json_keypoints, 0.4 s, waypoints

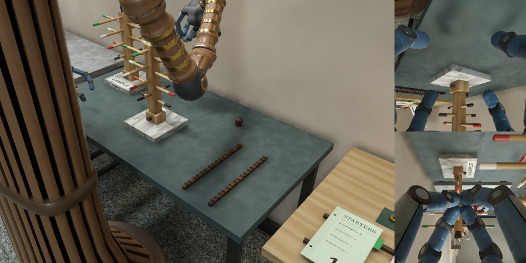R 656 -22 1130, 10 61 -79, -60 67 44, 8, tips 0 -13 176, 14 -2 176, -2 14 177, -14 2 177. L 333 323 881, 24 -49 -84, 37 84 -39, 120, tips 0 70 179, 70 0 179, 0 -70 179, -69 0 179. Camera -573 -857 1657, 70 44 -56, 53 -84 1
{"right": {"points": [643.2, -94.7, 1224.0, 664.1, -31.0, 1123.5, 647.4, -12.5, 1135.6], "thumb": [0.0, -13.3, 176.2], "index": [14.1, -2.2, 176.3], "middle": [-2.1, 14.1, 176.7], "ring": [-14.1, 2.1, 176.9]}, "left": {"points": [304.2, 382.3, 981.2, 358.9, 382.3, 853.6, 306.7, 264.6, 907.6], "thumb": [0.0, 69.5, 179.0], "index": [69.9, -0.2, 179.1], "middle": [0.1, -69.7, 179.0], "ring": [-69.3, 0.0, 179.0]}}

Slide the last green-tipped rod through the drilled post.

{"right": {"points": [632.3, -92.8, 1224.1, 650.6, -26.4, 1125.3, 638.6, -13.1, 1134.1], "thumb": [0.0, -9.0, 174.1], "index": [4.6, 0.3, 170.4], "middle": [-0.5, 3.3, 170.5], "ring": [-4.1, -0.3, 170.6]}, "left": {"points": [304.0, 382.1, 981.2, 358.9, 382.2, 853.7, 306.7, 264.5, 907.6], "index": [69.3, -0.5, 179.2], "middle": [0.0, -70.0, 179.2], "ring": [-69.7, 0.0, 179.0]}}
